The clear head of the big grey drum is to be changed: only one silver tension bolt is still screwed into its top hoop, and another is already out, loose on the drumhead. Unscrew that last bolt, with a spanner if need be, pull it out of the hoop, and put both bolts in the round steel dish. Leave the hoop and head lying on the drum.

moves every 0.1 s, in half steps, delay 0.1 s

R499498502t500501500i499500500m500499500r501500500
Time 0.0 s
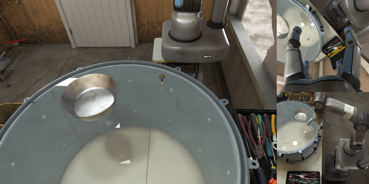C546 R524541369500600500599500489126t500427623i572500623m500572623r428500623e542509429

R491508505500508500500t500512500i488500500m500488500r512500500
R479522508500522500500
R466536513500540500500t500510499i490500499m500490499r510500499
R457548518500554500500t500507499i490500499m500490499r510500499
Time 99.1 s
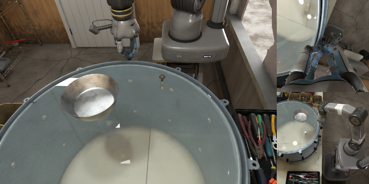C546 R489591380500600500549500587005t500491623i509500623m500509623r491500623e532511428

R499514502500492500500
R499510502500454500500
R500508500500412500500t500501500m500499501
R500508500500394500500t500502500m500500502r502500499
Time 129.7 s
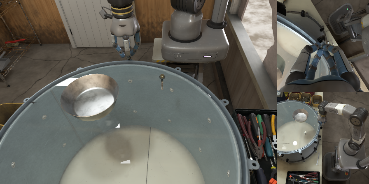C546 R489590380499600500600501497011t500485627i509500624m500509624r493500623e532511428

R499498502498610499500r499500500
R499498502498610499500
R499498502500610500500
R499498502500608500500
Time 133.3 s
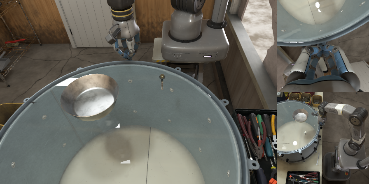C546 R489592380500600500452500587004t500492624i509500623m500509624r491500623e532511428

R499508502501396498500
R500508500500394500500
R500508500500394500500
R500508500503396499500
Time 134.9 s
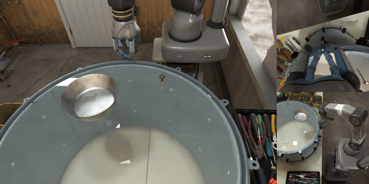C546 R489592380499600500550500414004t500491621i510500623m500509623r490500624e532511428

R499504502500478500500
R499504502t500501503i496500498m500500501r502500500
Rt500500503i494500495r503500500
Rt500500502i496500497
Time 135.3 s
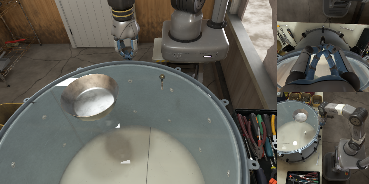C546 R489592380499600500565500424004t500491624i511500625m500509623r490500624e532511428

R500500500t500502498i499500500r502500499
R499492502498500499500t500501497i502500502m500499499r500500499
R498494504488500502500t500499497i503500501m500502498r498500498
R500496504480500502500t500496498i505500500m500504499r495500499
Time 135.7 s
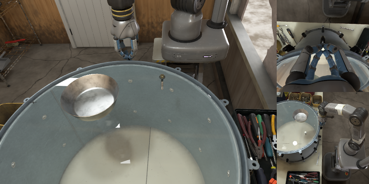C546 R489592380499600498565499424006t500490624i512500625m500510624r490500624e532511428

R500504504484500502500t500495500i505500499m500506500
R498510504i503500498m500504500
R499514502i501500499m500502500
R500512500
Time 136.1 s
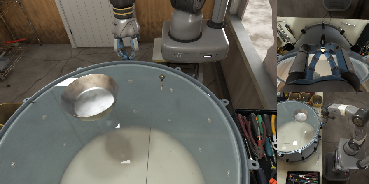C546 R489593380498599489565493424016t500485623i516500624m500515623r485500623e534510431

R500508500i499500500
R501506503
hold
hold
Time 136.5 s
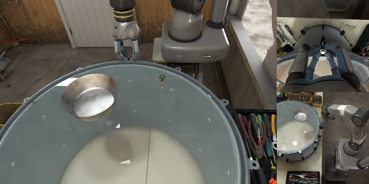C546 R489595381498599489565493424017t500485623i515500623m500515623r486500623e533510431

Rr498500501
hold
Rt500504500i496500500m500496500
R499500497t500508496i488500494m500490495r509500495
Rt500517490i475500484m500476485r523500486
Rt500517488i475500481m500475481r526500482
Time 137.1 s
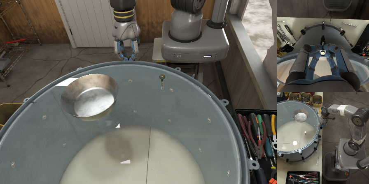C546 R489595380498599489565493424005t500491621i508500621m500509621r490500621e533510431

Rt500511493i483500489m500483489r518500489
Rt500509495i486500491m500486491r515500491
Ri485500490m500485491r516500490
hold
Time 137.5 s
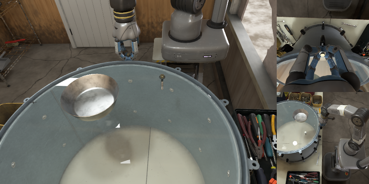C546 R489595380498599489565493424000t500493620i506500619m500507619r493500620e533510431

R499498502500498500500i485500490m500486491r516500490
R499496502499486502500t500509495i486500492m500487492r515500491
R499496502501476503500t500508495i487500492m500488492r514500491
R499496502501478503500t500507496i488500493m500489493r513500492
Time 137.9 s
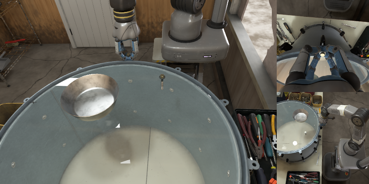C546 R489595380498599489570494429000t500493620i506500620m500507620r493500620e533510431

R499494502500486500500i489500493m500490494r512500493
R499496502500494500500t500506497i490500494r511500494
R499498502m500491495
Rt500505497i491500495m500492495r510500494
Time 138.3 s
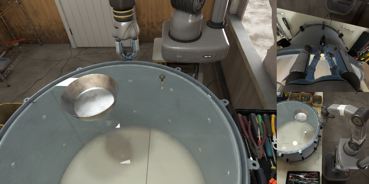C546 R489595380499599490576494436001t500492621i506500620m500507620r492500620e533510431

Ri492500496m500493496
R499496502t500504497i493500496m500494496r509500495
R499488502t500504498m500494497r508500496
R499476502i493500496
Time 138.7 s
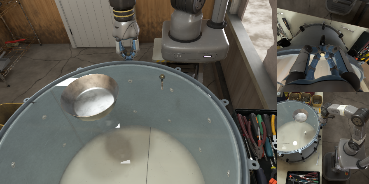C546 R489594380499599490576494436001t500492621i506500620m500507620r492500620e533510431

R499460502
R500448500500502500500r508500495
R498436499497510501500t500503498i494500497
R494426493494520504500m500495497r507500496
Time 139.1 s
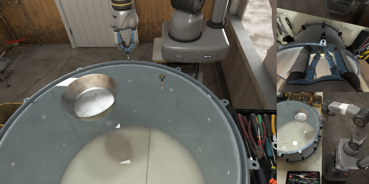C546 R489585380498599489575494434002t500492621i506500620m500507620r492500620e535509433

R483428473489532504500i495500497
R470440448487540505500
R458466427485544504500t500504497i493500495m501494496r508500495
R451488418483546504500t500506497i490500494m501491495r511500494
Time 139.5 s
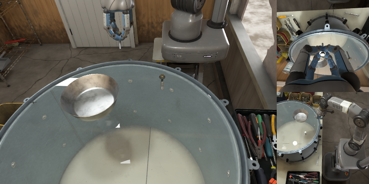C546 R485571372491598483556491418002t500492621i507500620m500507620r492500620e536509433

R450498415481546503500t500507496i488500493m501489494r513500492
R450500415481542503500t500509495i486500491m501487492r515500490
R450500415484534502500
R450502415487524501500t500508495i488499492m501488492r514499491
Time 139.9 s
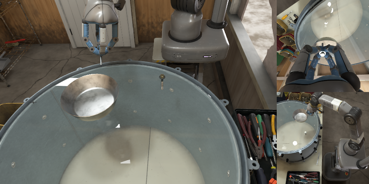C546 R474570352482595475527481406000t500493620i506500620m500507620r493500620e528514421

R455510424491514500500m501489493
R461520435t500507496i489499493m501489493r513499492
R473532458
R484540476m501490494
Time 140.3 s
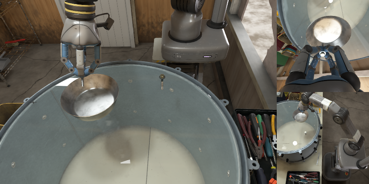C546 R465574336480594473518476405000t500493620i506500620m500507620r493500620e517527407

R493534491t500505497i491499495m501492496r511499494
R498524499t500503498i494499497m501495497r508499496
R499512502i494499497m501495497r508499495
Ri494499497m501495497r508499495
